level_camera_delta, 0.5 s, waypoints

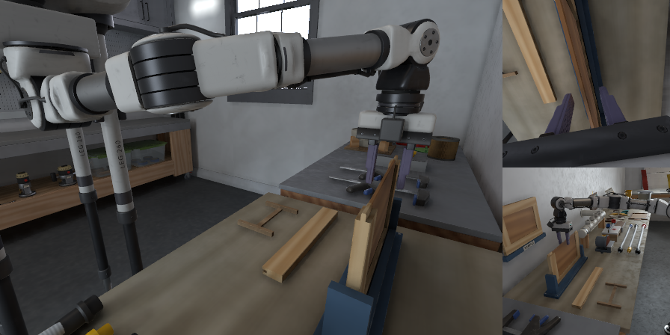R 248 157 434, 0 100 0, 82 0 -57, 40. Base. Camera 1188, 0 30 95, 100 0 0

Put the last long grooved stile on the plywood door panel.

R492441525501500498527
